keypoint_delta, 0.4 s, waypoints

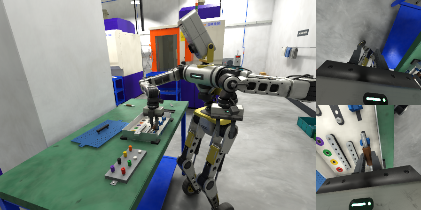R -42 422 868, 0 100 0, 94 0 -34, 19. L 250 331 580, 0 100 0, -93 0 36, 39. Base. Camera 478, -2 32 95, 100 5 0

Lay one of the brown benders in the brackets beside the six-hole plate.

R497503500521500495486500508 L500500500 B500500500
